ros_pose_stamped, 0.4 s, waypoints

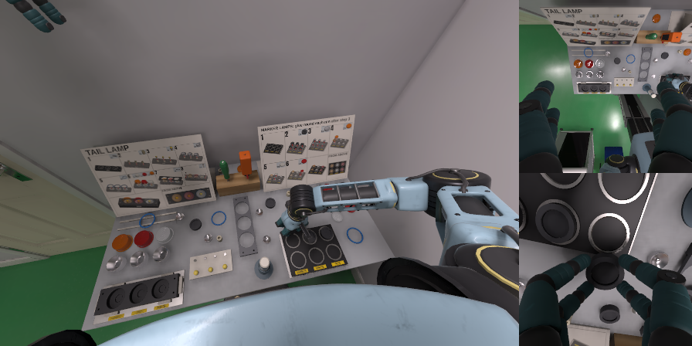R 318 -166 70, 1 0 -100, -24 97 0, 30, tips 19 -24 131, 19 22 131, -19 21 131, -19 -22 131. L 489 285 646, 0 0 -100, 0 -100 0, 112, tips 19 66 131, 19 -66 131, -19 -66 131, -19 66 131. Base. Head -10 54. Camera 126 -13 713, 58 -11 -81, -18 -98 0
right_pose: {position: {x: 0.3176, y: -0.1663, z: 0.0699}, orientation: {x: -0.121, y: 0.993, z: -0.001, w: 0.005}}
right_gripper: {position: 0.0298}
right_thumb: {thumb_x: 0.0190, thumb_y: -0.0238, thumb_z: 0.1311}
right_index: {index_x: 0.0186, index_y: 0.0222, index_z: 0.1308}
right_middle: {middle_x: -0.0186, middle_y: 0.0215, middle_z: 0.1313}
right_ring: {ring_x: -0.0186, ring_y: -0.0220, ring_z: 0.1311}
left_pose: {position: {x: 0.4894, y: 0.2855, z: 0.6464}, orientation: {x: 1.000, y: 0.000, z: -0.001, w: 0.001}}
left_gripper: {position: 0.1117}
left_thumb: {thumb_x: 0.0186, thumb_y: 0.0661, thumb_z: 0.1310}
left_index: {index_x: 0.0186, index_y: -0.0661, index_z: 0.1310}
left_middle: {middle_x: -0.0186, middle_y: -0.0661, middle_z: 0.1310}
left_ring: {ring_x: -0.0186, ring_y: 0.0661, ring_z: 0.1310}
base: {forward: 0.0000, left: 0.0000, turn_left: 0.000}
head: {pan: -0.183, tilt: 0.942}

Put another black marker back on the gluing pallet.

right_pose: {position: {x: 0.2248, y: -0.2308, z: 0.0710}, orientation: {x: -0.170, y: 0.986, z: 0.000, w: 0.000}}
right_gripper: {position: 0.0147}
right_thumb: {thumb_x: 0.0189, thumb_y: -0.0215, thumb_z: 0.1307}
right_index: {index_x: 0.0186, index_y: 0.0184, index_z: 0.1299}
right_middle: {middle_x: -0.0186, middle_y: 0.0173, middle_z: 0.1303}
right_ring: {ring_x: -0.0186, ring_y: -0.0181, ring_z: 0.1301}
left_pose: {position: {x: 0.4895, y: 0.2850, z: 0.6466}, orientation: {x: 1.000, y: 0.000, z: 0.000, w: 0.000}}
base: {forward: 0.0004, left: -0.0006, turn_left: 0.000}
